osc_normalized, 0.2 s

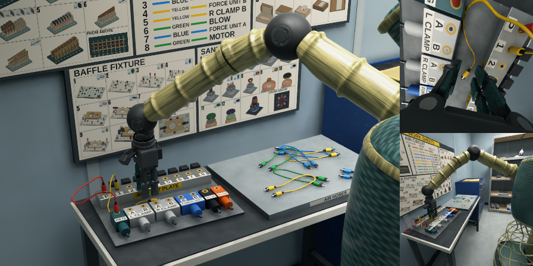R 879 104 77, 5 -5 -100, 97 -24 6, 32. Base. Camera -415 922 931, 72 -57 -41, -63 -78 -2

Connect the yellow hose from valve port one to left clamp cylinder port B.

[0.026, -0.003, -0.067, -0.023, 0.087, -0.030, 0.42, 0.000, 0.000, 0.000]
